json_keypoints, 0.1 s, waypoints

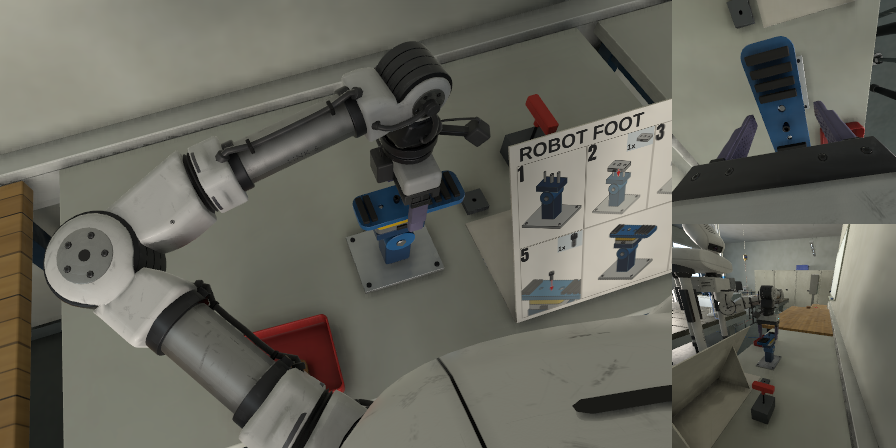R 543 -236 172, 0 0 -100, -95 31 0, 80. Base. Camera 246 33 785, 45 -23 -86, -57 -82 -8
{"arm": {"points": [542.4, -236.1, 292.0, 589.9, -251.8, 172.1, 495.1, -220.6, 171.9]}, "base": [0.0, 0.0, 0.000]}

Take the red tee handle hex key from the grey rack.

{"arm": {"points": [545.8, -246.0, 333.3, 603.0, -265.0, 213.5, 489.2, -227.5, 213.1]}, "base": [0.1, 0.0, 0.000]}
